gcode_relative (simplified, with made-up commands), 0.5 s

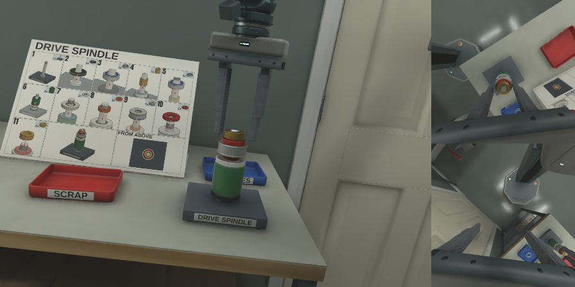R 371 -239 1244, 0 0 -100, 0 100 0, 128. L 530 162 1042, 0 0 -100, 85 53 0, 55. Base. Camera 79 562 1173, 76 -60 -26, -59 -80 13

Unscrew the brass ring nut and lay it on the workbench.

T2 G91 G1 X0.1 Y-0.1 Z0.1 A0.0 B0.0 C0.0 S24.2
